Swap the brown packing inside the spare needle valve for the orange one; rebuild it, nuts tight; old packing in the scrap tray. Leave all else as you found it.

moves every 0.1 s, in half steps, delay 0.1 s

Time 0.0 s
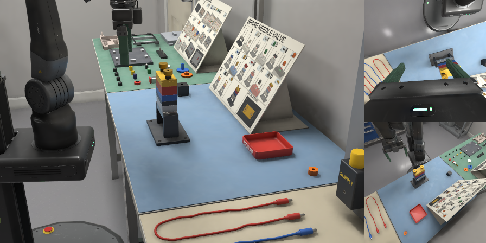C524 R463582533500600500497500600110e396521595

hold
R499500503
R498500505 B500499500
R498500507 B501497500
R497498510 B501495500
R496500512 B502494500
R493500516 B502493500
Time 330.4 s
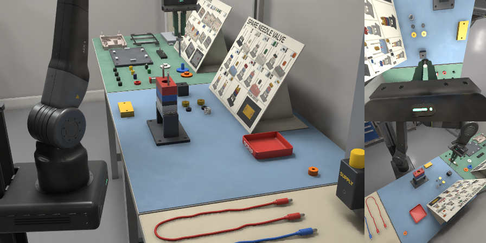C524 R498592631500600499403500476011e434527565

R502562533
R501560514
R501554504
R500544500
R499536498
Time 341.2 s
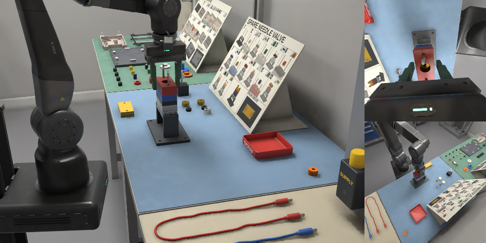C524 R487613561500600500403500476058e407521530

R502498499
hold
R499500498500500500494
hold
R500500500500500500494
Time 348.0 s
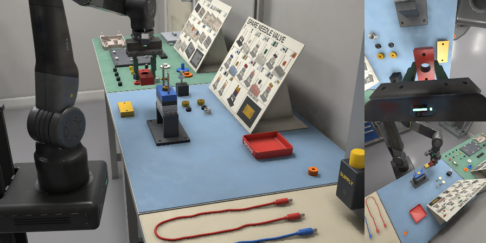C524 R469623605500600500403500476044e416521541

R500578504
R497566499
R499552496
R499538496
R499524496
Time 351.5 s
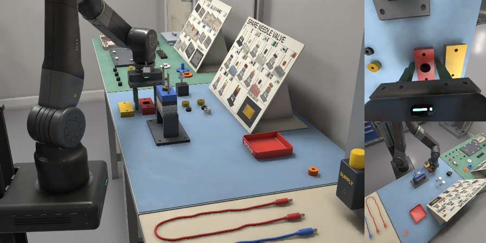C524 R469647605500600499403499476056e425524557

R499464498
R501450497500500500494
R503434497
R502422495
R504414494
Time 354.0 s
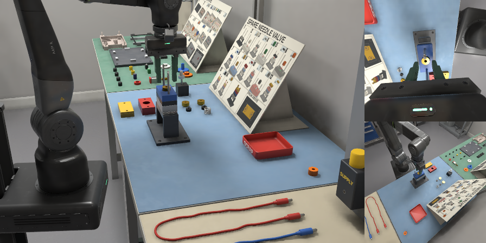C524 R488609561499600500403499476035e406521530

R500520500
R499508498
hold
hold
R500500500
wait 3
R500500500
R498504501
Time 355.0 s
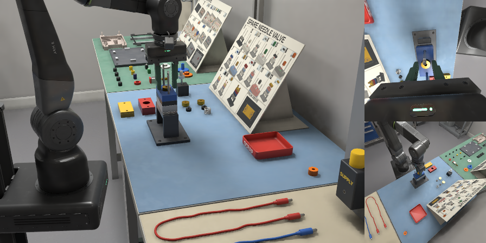C524 R488613561500600500403500476035e408521530

R498506501
hold
hold
hold
R499500498500500500496
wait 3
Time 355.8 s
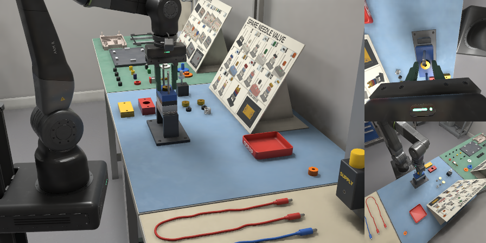C524 R488614561500600500403500476035e408521531

R500500500500500500496
hold
R500498500500500500496
hold
R500500500500500500496
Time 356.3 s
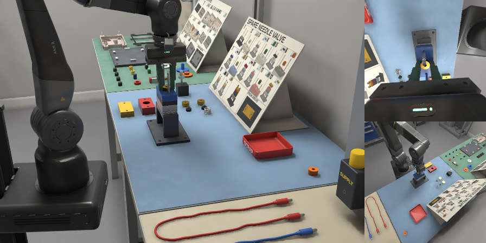C524 R488614561500600500403500476024e408521531

hold
R500500500500500500496
hold
hold
R499500498500500500505
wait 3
R500496500
R500492500
R500488500
R502488499
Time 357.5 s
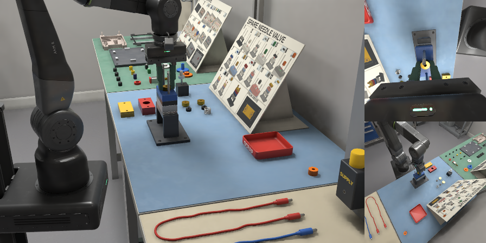C524 R488613561500600500403500476023e408521530

R501488497
R501488497
R499488498
R500488500
R500486500
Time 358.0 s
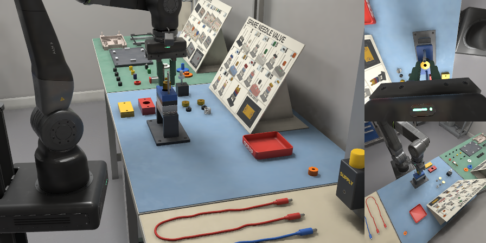C524 R488610561500600500403500476023e407521530

R500488500
R499488498
R499488498
R499490498
hold
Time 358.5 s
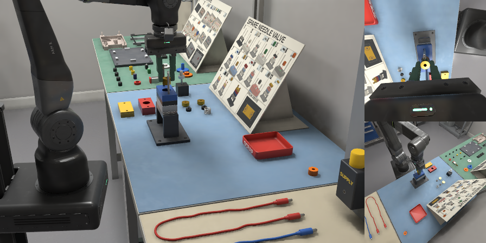C524 R488607560500600500403500476023e405521529

hold
hold
R498492501
R498484501
R500470500
R501458502
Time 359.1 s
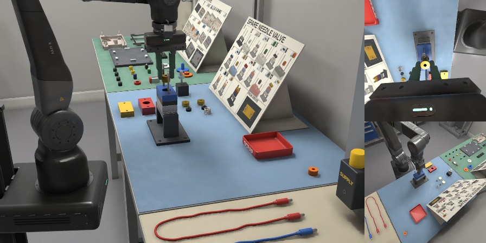C524 R488605561500600500403500476023e405521529

R501444504
R507438512
R524458540
R543486567
R552506578
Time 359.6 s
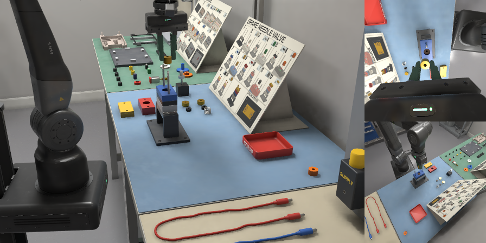C524 R490592564500600500403500476023e406521529

R549518575
R540536570
R533556562
R526574550
R519584538
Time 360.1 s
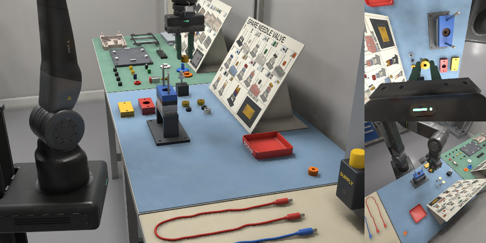C524 R502599584499600499403499476023e423521542

R511588528
R509588522
R504590516
R501588508
R501580502
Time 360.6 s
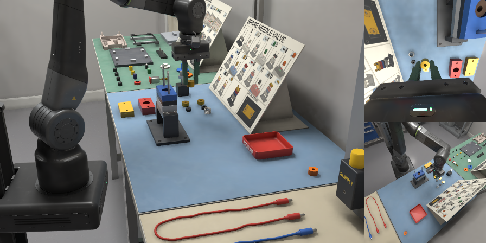C524 R506623592499600499403499476023e434524552

R499570498
R501554497
R501540497
R499526498
R499516498
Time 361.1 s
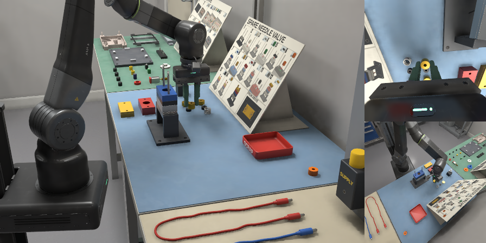C524 R507641593500600500403500476023e441527558

hold
R499500498
hold
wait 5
R497500497
R497502497
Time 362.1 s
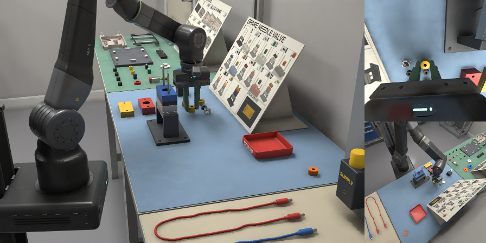C524 R507643593500600500403500476023e442528559

R499504498
R499506498
R499506498
R499506498
R499506498
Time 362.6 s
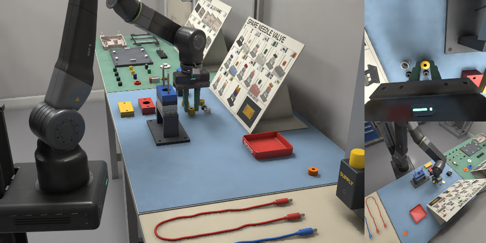C524 R506645592500600500403500476023e443528559

R499506498
R499506498
R499506498
R499498498
hold
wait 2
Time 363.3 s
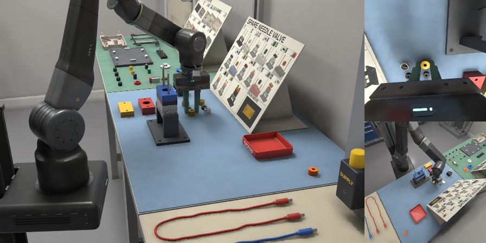C524 R507646592500600500403500476023e443529560

hold
hold
R497498499500500500514
R497500499500500500512
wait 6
R499490498
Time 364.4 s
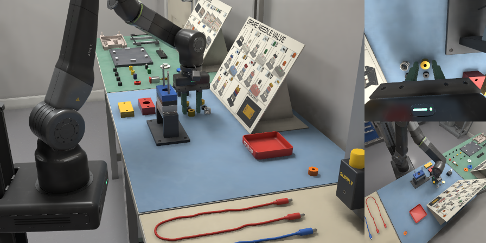C524 R506647592500600500403500476035e443529560

R499478498
R499464498
R497452499502500499523
R500436500
R500424500500500500500
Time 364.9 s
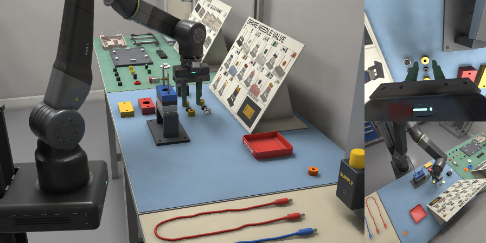C524 R506638592500600500403500476036e440527557

R500416500
R499414498
R498414494
R495414487
R487418477
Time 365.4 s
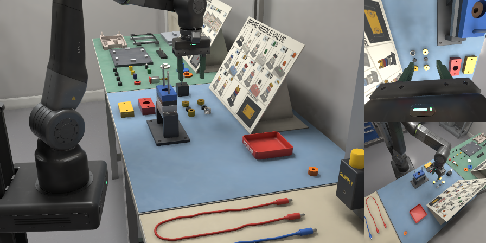C524 R506615592500600500403500476058e432524550

R481422467
R474426456
R469432450
R465436443
R463444437
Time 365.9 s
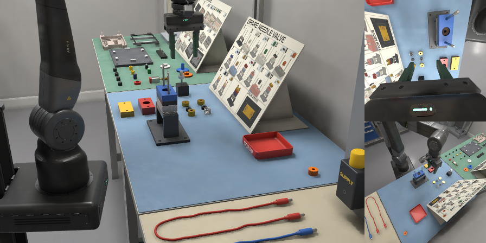C524 R500595581500600500403500476058e421521540

R460464432
R459486428
R460514432
R466538440
R480562465
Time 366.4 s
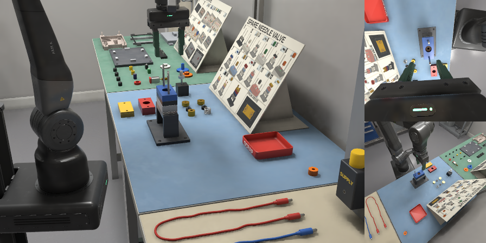C524 R489591563500600500403500476058e406521529

R493578488
R502582499
R503574501
R500558500
R498546501
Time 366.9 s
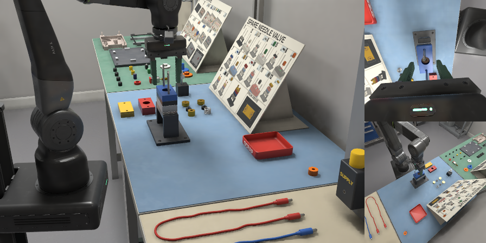C524 R488611561500600500403500476058e406521530

R499530498
R499516498
R500506500
R500502500
hold
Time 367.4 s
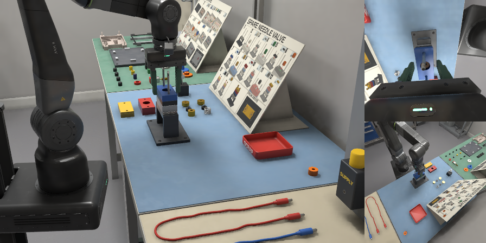C524 R488617561500600500403500476058e408521531

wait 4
R501500502
hold
hold
hold
R499502498
R500506500
R500506500
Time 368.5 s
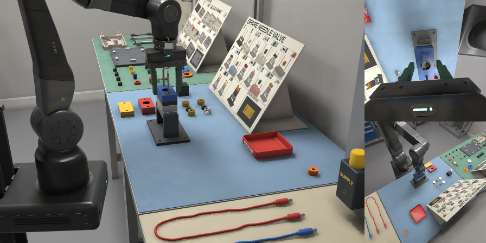C524 R488617561500600500403500476058e409521531

hold
hold
hold
R500500500500500500494
hold
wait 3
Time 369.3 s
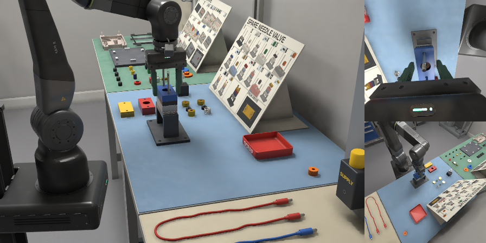C524 R488618561500600500403500476052e409521531

R499500498500500500494
hold
R500498500500500500494
hold
R500498500500500500494
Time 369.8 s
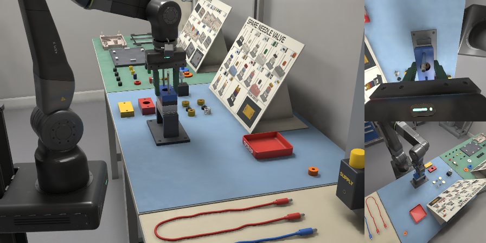C524 R488618561500600500403500476044e409521531

hold
R500500500
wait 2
R500498500
R500494500
R500490500
R500486500
R500486500
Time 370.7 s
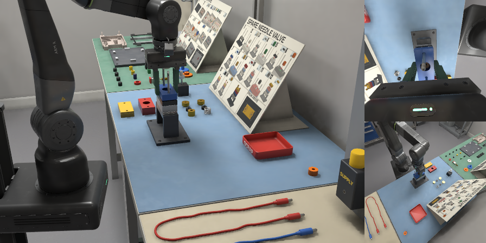C524 R488617561500600500403500476044e409521531

R501488502
R501488502
R500486500
R500486500
R500488500
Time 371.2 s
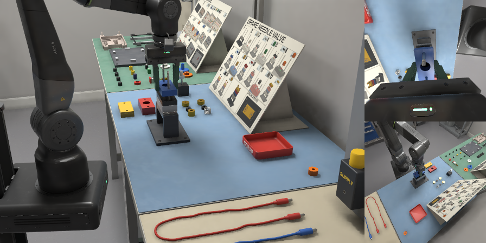C524 R488614561500600500403500476044e408521530

R500488500
R500486500
R500486500
R500488500
R500488500
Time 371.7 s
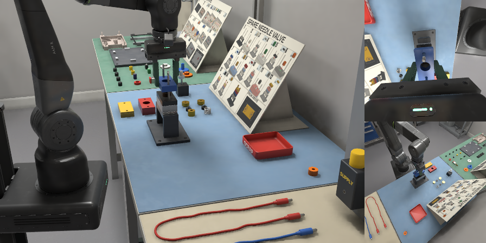C524 R488611561500600500403500476044e406521530

R500488500
R500488500
R500488500
R500488500
R500488500
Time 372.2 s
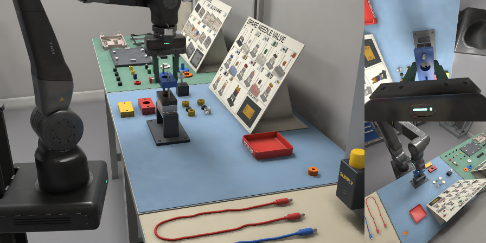C524 R488608561500600500403500476044e406521529

R500488500
R500488500
R500488500
R500488500
R500486500
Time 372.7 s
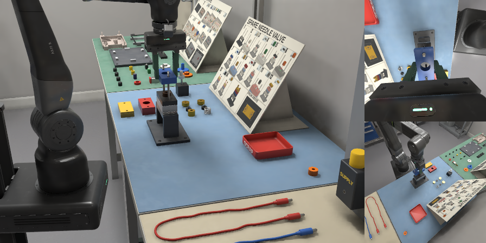C524 R488605561500600500403500476044e405521529

R500486500
R500488500
R502488499
R502488499
R500488500
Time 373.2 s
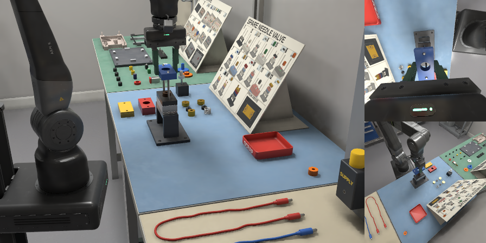C524 R488602561500600500403500476044e404521528

R501488502
R500488500
R500488500
R500486500
R500486500
